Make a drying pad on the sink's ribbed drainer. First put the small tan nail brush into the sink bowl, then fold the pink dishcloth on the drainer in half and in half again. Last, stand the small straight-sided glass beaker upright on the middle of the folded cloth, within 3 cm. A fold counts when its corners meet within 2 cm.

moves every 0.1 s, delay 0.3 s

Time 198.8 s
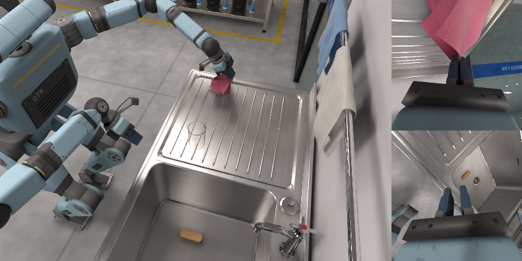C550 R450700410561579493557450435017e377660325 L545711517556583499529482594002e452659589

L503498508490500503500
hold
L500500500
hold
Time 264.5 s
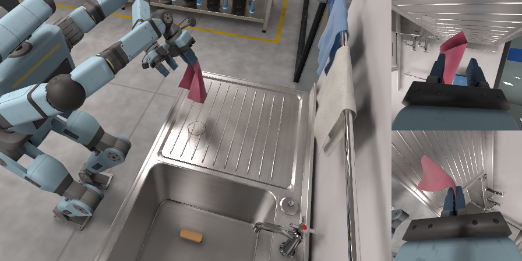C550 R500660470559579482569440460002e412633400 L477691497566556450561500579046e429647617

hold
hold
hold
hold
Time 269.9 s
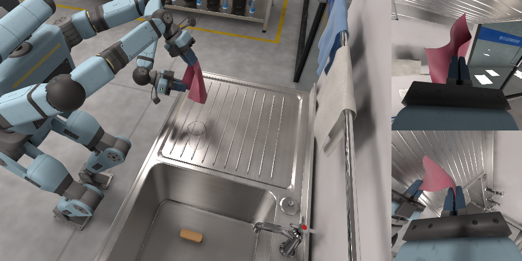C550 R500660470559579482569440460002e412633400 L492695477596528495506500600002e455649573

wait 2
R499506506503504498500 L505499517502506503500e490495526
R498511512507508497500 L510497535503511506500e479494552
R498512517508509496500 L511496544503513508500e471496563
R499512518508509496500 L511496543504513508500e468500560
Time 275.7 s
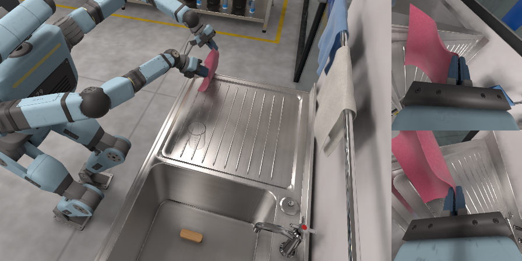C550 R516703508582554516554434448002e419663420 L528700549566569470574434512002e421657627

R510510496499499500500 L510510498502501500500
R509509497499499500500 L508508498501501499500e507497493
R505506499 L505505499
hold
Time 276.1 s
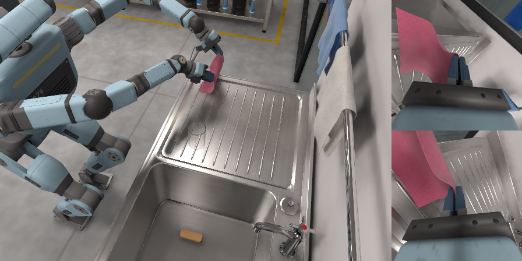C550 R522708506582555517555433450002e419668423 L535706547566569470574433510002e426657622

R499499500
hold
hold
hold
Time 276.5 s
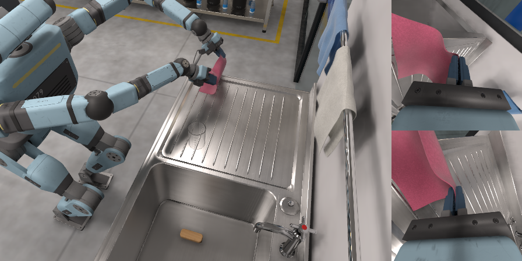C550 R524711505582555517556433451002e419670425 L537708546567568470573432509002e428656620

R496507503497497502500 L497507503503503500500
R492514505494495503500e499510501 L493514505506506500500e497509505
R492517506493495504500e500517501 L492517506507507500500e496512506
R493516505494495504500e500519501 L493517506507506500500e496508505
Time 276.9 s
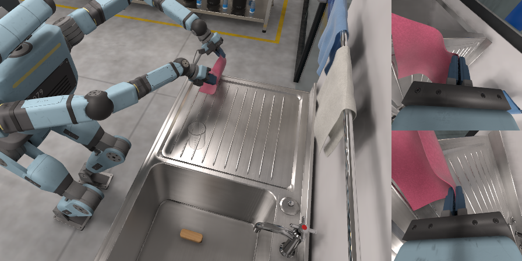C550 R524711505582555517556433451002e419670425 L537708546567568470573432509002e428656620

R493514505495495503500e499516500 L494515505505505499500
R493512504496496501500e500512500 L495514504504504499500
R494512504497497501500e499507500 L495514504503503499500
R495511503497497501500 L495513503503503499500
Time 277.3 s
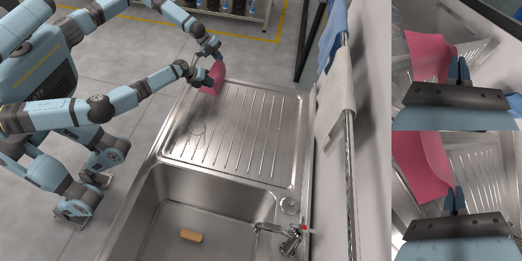C550 R521717507577561518563432462002e419676425 L534715549564571471573432495002e427660622

R494510502497497501500 L494510503503503499500
R494509502498497500500 L494509503503503499500
R494508502498497500500 L494509502502503499500
R495507502497498501500 L494508502502502499500
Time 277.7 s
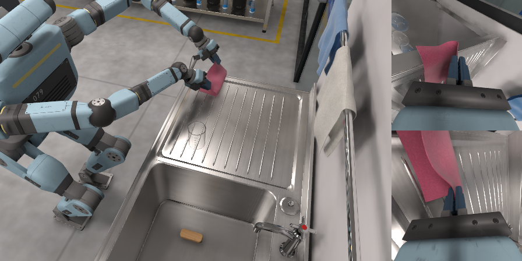C550 R518722509575564519566431469002e419680425 L531721550564571471572431488002e426662624

R497503501498499501500
hold
hold
hold
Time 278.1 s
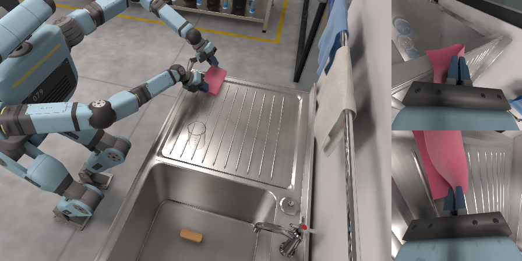C550 R516726510574565519567431474002e419681425 L529725552564572472570431483002e424663625

hold
L500500500
hold
R500500500500500500515 L500500500500500500515
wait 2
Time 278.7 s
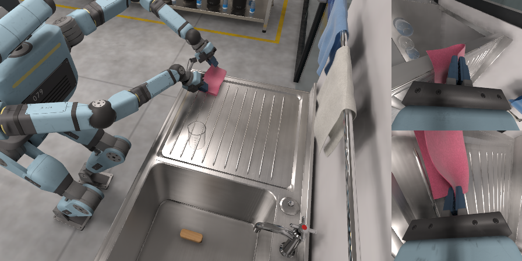C550 R515726510573565519568431475002e419681424 L529725552564572472570431483002e424663625

hold
R498500500 L499500501
R491499502 L492501504
R484497504 L484501507
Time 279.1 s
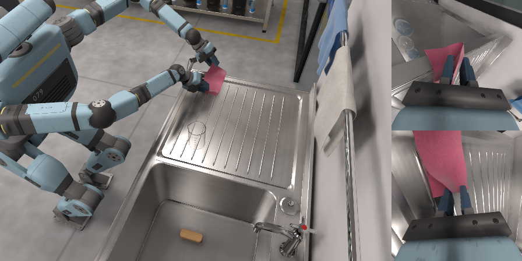C550 R515726510573565519568431475017e419681424 L529725552564572472570431483017e424663625

R478494505 L480499510
R475493503 L480499511499499502500
R475490496498505502500 L487500512495495510500
R477487487495511505500 L495500512491490519500
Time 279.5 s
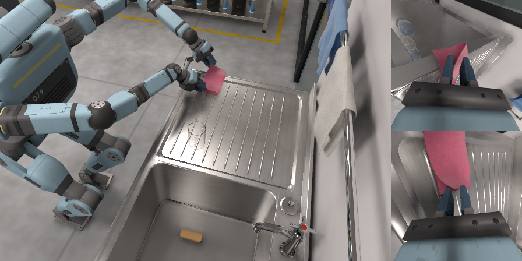C550 R510725511574565519568431475017e419680422 L524725554564571472570431482017e421664628

R476486478495513506500 L500499514490487522500
R475484470495513506500 L501498515490487523500
R474483465494513506500 L500498513489487523500e506494495
R475485462495513505500 L500498510489486523508
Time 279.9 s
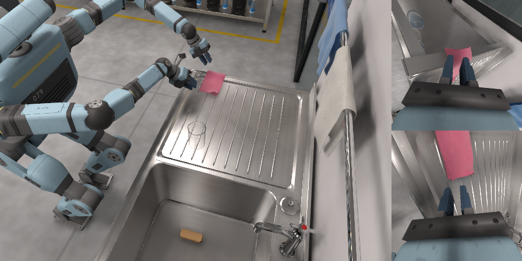C550 R499720508572569509568433471017e420674417 L519725559552580471583445497017e416665631

R475486461499510504500 L501499508489486524500
R475487461502507503500 L501501506488485526511
R475488458504506502500 L503502504488485526500
R475489455505506501500 L505501503488485526509
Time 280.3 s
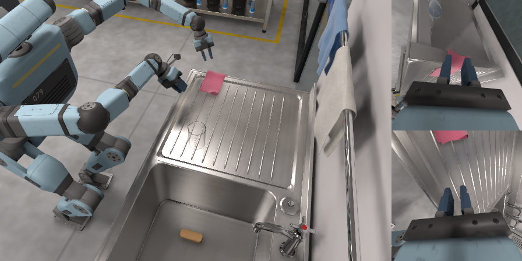C550 R487713492567574491566435462017e420666406 L519724565528589465595479523025e419663629

R474489452505505501500 L507501501488484527500
R473489449505505502500 L508501500488484527509e522504480
R473490446505506502500 L510502499488485526500e522510479
R472491443505506501500 L512502498487485525508e521517479
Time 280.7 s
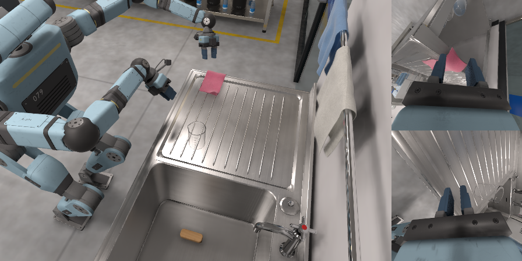C550 R476708473565576491564439453017e417662386 L521724567502587451586523545043e426664623

R472492440504505501500 L514502497487484526500e521525478
R472492436504505502500 L515502496488484526500e520531475
R471493433505505502500 L516504494488485526500e518536473
R473493436505505501500 L516504494488486524500e517535471
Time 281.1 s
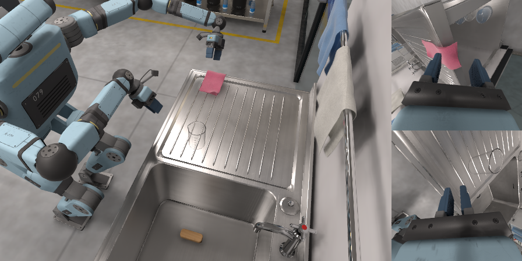C550 R463703449563577492560444443017e408660360 L526725566482572433556563554060e436669614

R483497460 L510503496493491515500
R495499487
R500500499500501501500
L500501501
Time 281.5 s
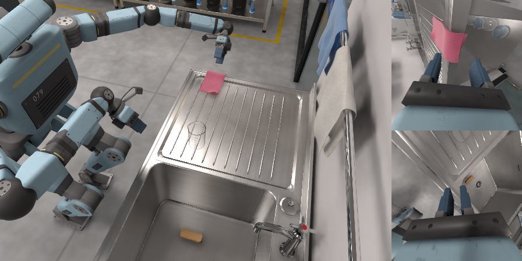C550 R452700424562578493557449436017e388661334 L532726564475552418519585549060e445683602

L499501499499500500508
R500500500 L497508490495500501500e500513499
R500500500 L495516480490501503512e499525494
L494518476489501504500e498529493
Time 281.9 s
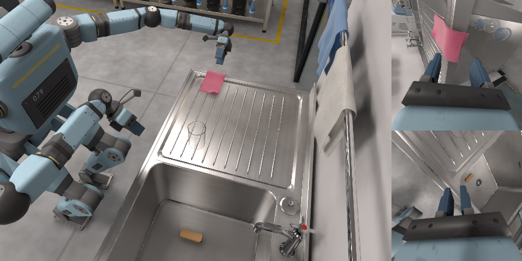C550 R451700421561579493557450435017e385661331 L533726564475550417514587548060e446685600

L493514475491501503500e496525496
L491508474495501501500e494518502
L492503476e493512505
L494500483e494508505
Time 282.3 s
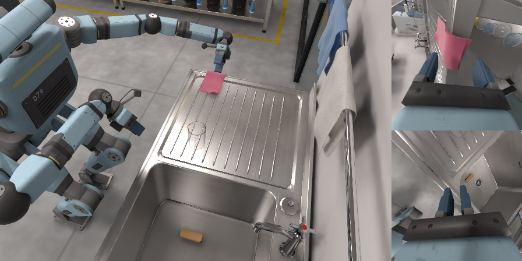C550 R451700421561579493557450435017e385661331 L530733555472537411510593535072e445694599

L497497489500500500490e496505503
L499494496e498502502
L500490501500500500487e499500502
L501488505
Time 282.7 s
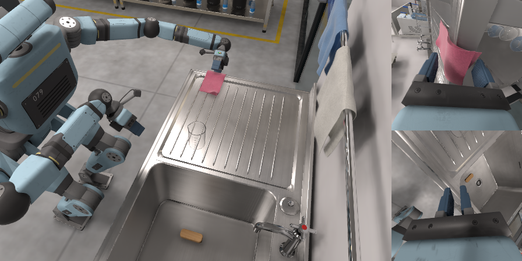C550 R451700421561579493557450435017e385661331 L527734546472534410510594533072e443700600

L502489507500500500490
L502489506
L502489503500500500490
L501489501
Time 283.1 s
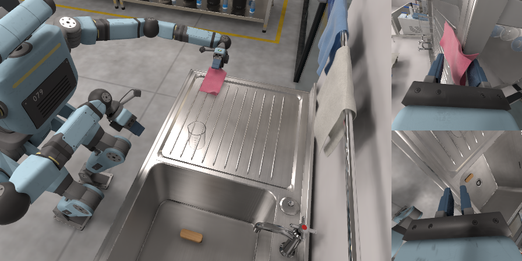C550 R451700421561579493557450435017e385661331 L527729547472535410510594533041e442700601

L500491500
L499495500
hold
hold
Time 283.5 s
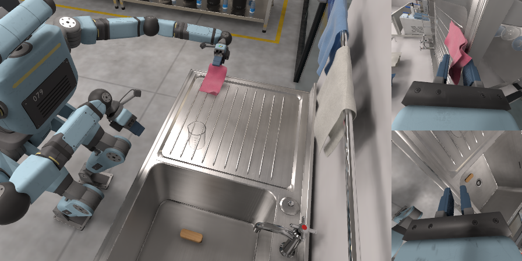C550 R451700421561579493557450435017e385661331 L528725548472535410510594533031e442698601

hold
L500500499
hold
L501500501500500500489
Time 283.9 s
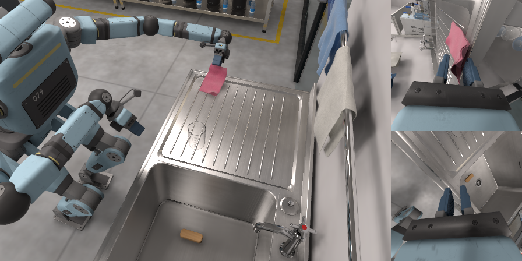C550 R451700421561579493557450435017e385661331 L528724548472535410510594533031e442698602

L501499503
L501499503500500500477
hold
hold
hold
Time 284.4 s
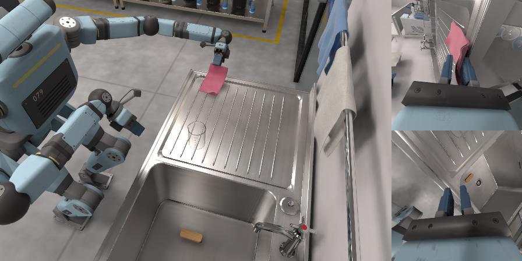C550 R451700421561579493557450435017e385661331 L528724548472535410510594533009e442698602

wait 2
L498495494508500497500
L496490488516500495500
L495487485519500494500
L496488485520500494500e499478507
L496490486520500494500e500478505
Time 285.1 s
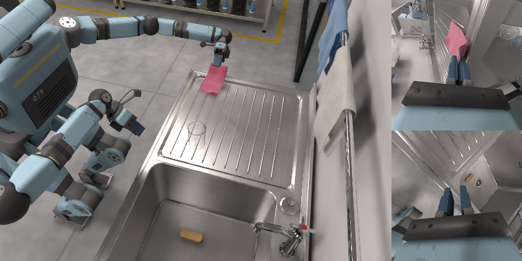C550 R451700421561579492557450435017e385661331 L528723548473539412512592537003e442696603

L496490486519500494500e501482502
L496491487519500494500e503484499
L497493488520500494500e504483497
L497494489520500494500
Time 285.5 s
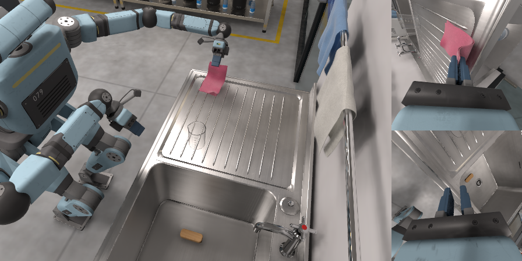C550 R451700421561579493557450435017e385661331 L526718541477566428520575563003e441687606

L497494489519500494500
L497494488519500494500
L497495488519500494500
L497496488520500494500
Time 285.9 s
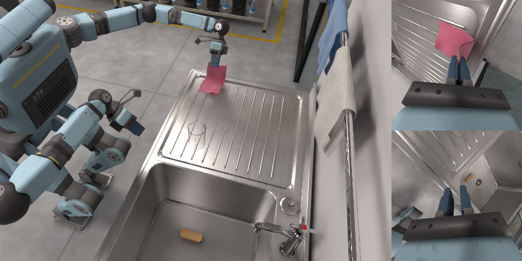C550 R451700421561579493557450435017e385662331 L524715535485586451525551582003e443680605

L497496489520500494500
L497497489519500494500e509486485
L497498491519500494500e509485484
L497500492520500494500e509488483
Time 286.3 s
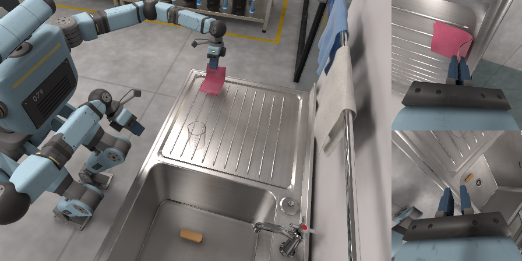C550 R451700421561579492557450435017e385661331 L523712530494598479529522593003e446675600

L498501493520499494500e508490483
L498501493519499494500
L497502493519500495500
L498502494520500495500
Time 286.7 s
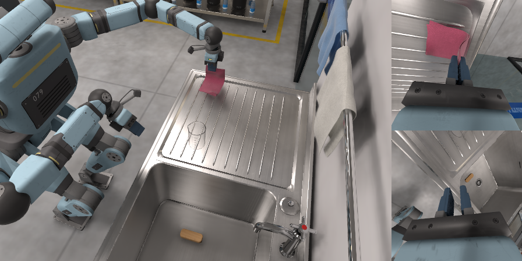C550 R451700421561579492557450435017e385661331 L522712526503600509529490595003e450669593

L499503494520499494500
L498507493518500495500
L497511492517502497500e507496478
L497514492515503498500e506492478
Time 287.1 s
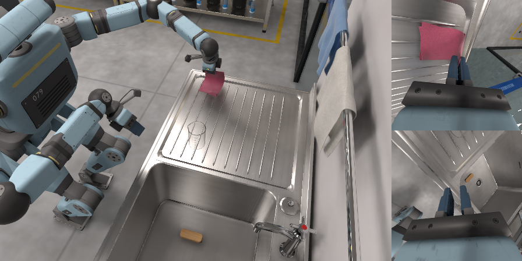C550 R451700421561579492557450435017e385661331 L521712523511592538526460588003e454665585

L498514493512503498500e505491480
L499509497e503494488
hold
L500500500500500500500
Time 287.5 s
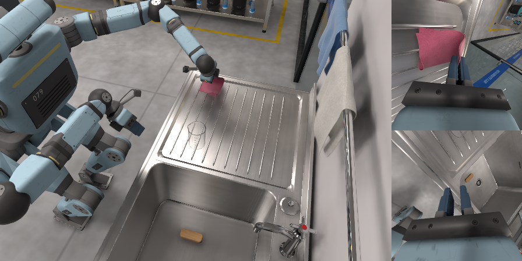C550 R451700421561579492557450435017e385661331 L520717520517578560525437574003e458663575

hold
hold
L498507498498504501500
L495514496496507501500
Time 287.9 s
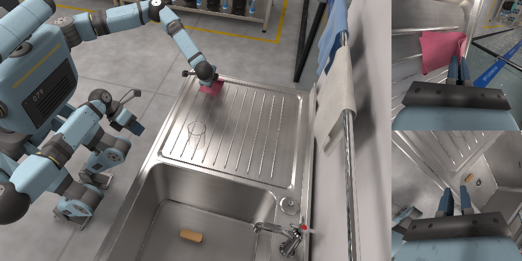C550 R451700421561579492557450435017e385661331 L520719519519575564526433570003e458662572

L494514495494507501500
L494512493491507502500
L494511491489506503500
L495509492489504504500
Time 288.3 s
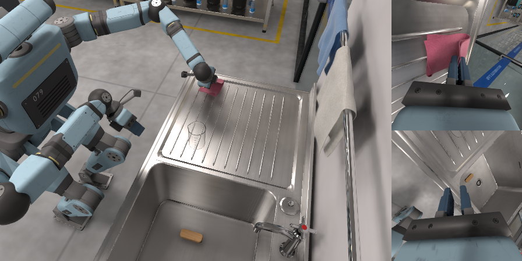C550 R451700421561579493557450435017e385661331 L518722518522576561530436570003e458663573

L497505495493503503500
hold
hold
hold
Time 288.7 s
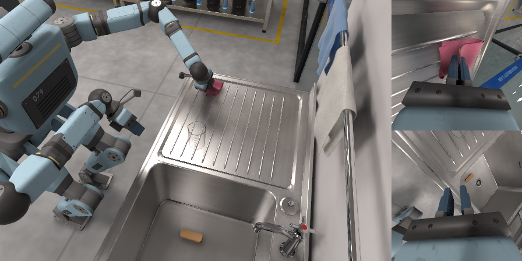C550 R451700421561579493557450435017e385661331 L516727515523585547539448576003e457666578

hold
L499501500494500503500
L498501499489500506500
L498501499487500507500
L499501499487500507500e495504513
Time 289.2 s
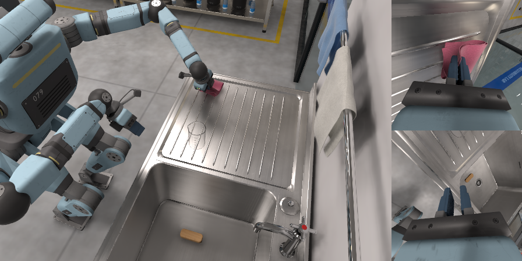C550 R451700421561579493557450435017e385661331 L516727514523587544540450577003e457666579

L499502499487500507500
L498501499487500506540
L499501500492500503540
L500500500498500501540
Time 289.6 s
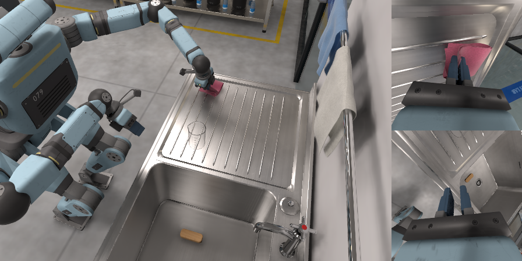C550 R451700421561579493557450435017e385661331 L515728514514595528544469584003e455669584

L500500499500500500538
hold
hold
L500499501
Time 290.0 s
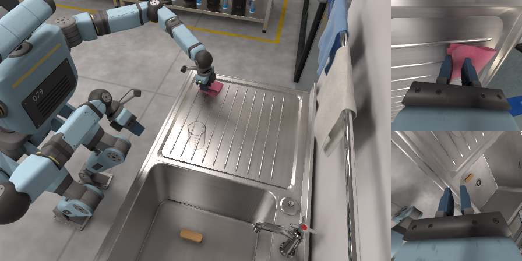C550 R451700421561579493557450435017e385661331 L515728514509598516545482587035e453671587

R500500500 L500494500
L500488499500500501500
L501484499499499501503
L503482499498498501511
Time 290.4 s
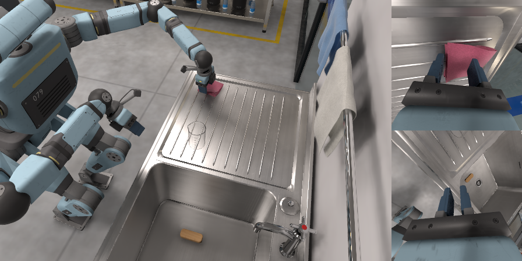C550 R451700421561579493557450435017e385661331 L515728514509598516545481587051e453670587

L506481496494496502500e500493499
L509481494491495504508e501494497
L509481493490495505500
L508483494491495504500
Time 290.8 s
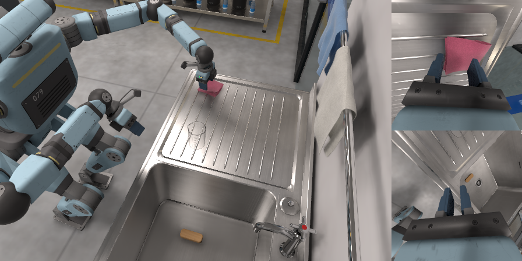C550 R451700421561579493557450435017e385661331 L515721513507599515544484588062e453668587

L505490497495496502500
L502497499
hold
hold
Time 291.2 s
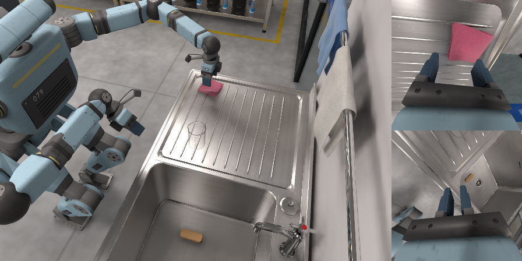C550 R451700421561579493557450435017e385661331 L519713510500600501537499593070e454667586

L504508499500502500460
L507516498500504500460
L508519498500504500460
L508518499500503500460
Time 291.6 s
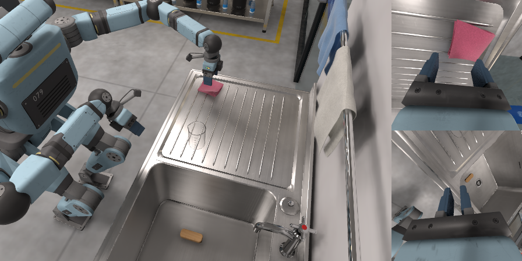C550 R451700421561579493557450435017e385661331 L520713510500600500536500593070e454667586

L507516498500502500477
L504516497500502500500
L502516498
L501514499e501503499
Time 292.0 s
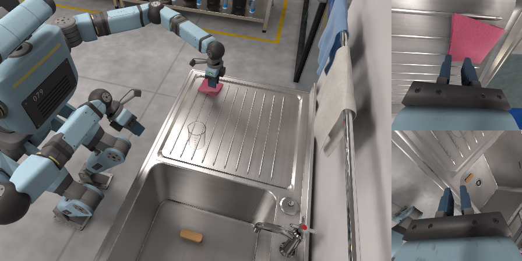C550 R451700421561579493557450435017e385661331 L523721509500600500541500591014e455670583

L500512498
L500510498
L500510498
L500508498
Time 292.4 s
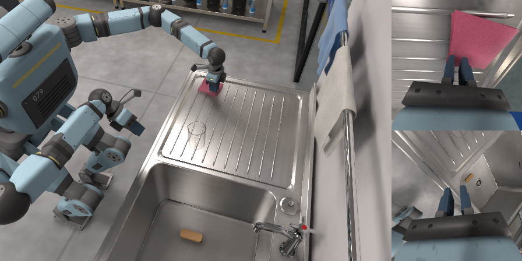C550 R451700421561579493557450435017e385661331 L524727508500600500543500590013e456673581

L500505499
L500500500
L500492500
L499483500500500500512
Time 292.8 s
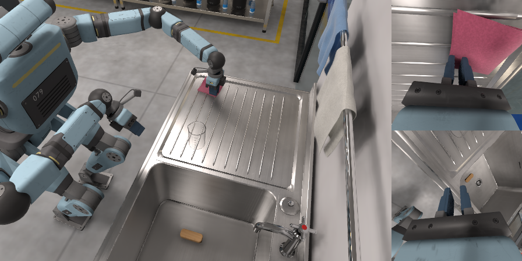C550 R451700421561579493557450435017e385661331 L524731507500600500543500590013e456675580

L494478500500499500500
L488476501500498500532
L482477503500497500500e494485514
L478478503500497500515e493487516
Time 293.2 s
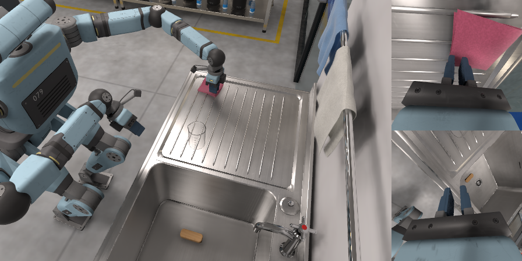C550 R451700421561579493557450435017e385661331 L524726507500600500542500591016e456674581

L478479502500497500500e493492515
L481482502500497500500e494492512
L489490501
hold
